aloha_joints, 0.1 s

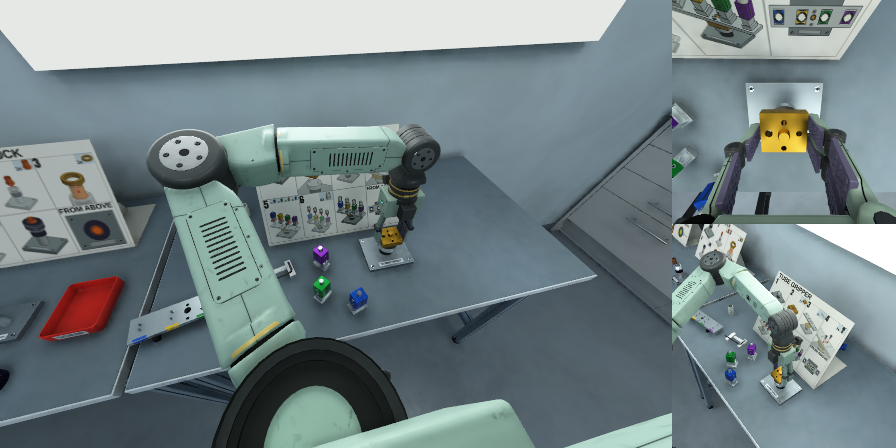R joints -27 108 85 118 72 86 -92, 573 -237 88, 0 0 -100, 1 -100 0, 55. Torso joints 618. Base. Head -12 48. Camera 233 -17 546, 65 -14 -74, -21 -98 0
[-0.471, 1.883, 1.488, 2.063, 1.262, 1.495, -1.603, 0.46, 0.618, 0.000, 0.000, 0.000, -0.211, 0.837]

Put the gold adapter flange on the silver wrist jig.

[-0.473, 1.880, 1.492, 2.063, 1.267, 1.492, -1.602, 0.37, 0.618, 0.000, 0.000, 0.000, -0.212, 0.836]
